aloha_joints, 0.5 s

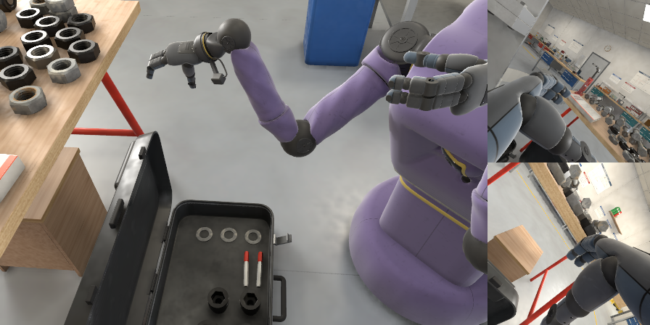R joints 79 11 34 108 -32 -90 -23, 622 -603 784, 6 -44 -89, 69 -63 36, 83, tips 17 -11 104, 26 92 107, 7 92 107. L joints 94 -23 -34 123 -2 -103 102, 550 -97 1021, 36 -92 -16, -93 -35 -10, 83, tips 17 11 104, 26 -92 107, 7 -92 107. Torso joints 6. Camera 982 74 1296, -44 -51 -74, -75 66 0
[1.636, -0.409, -0.600, 2.142, -0.038, -1.796, 1.776, 1.00, 0.017, 0.011, 0.104, 0.026, -0.092, 0.107, 0.007, -0.092, 0.107, 1.372, 0.191, 0.597, 1.891, -0.566, -1.576, -0.408, 1.00, 0.017, -0.011, 0.104, 0.026, 0.092, 0.107, 0.007, 0.092, 0.107, 0.006]

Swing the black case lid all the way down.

[1.635, -0.409, -0.600, 2.143, -0.038, -1.796, 1.776, 1.00, 0.017, 0.011, 0.104, 0.026, -0.092, 0.107, 0.007, -0.092, 0.107, 1.231, 0.361, 0.588, 1.647, -0.031, -1.509, -0.983, 1.00, 0.017, -0.011, 0.104, 0.026, 0.092, 0.107, 0.007, 0.092, 0.107, 0.006]
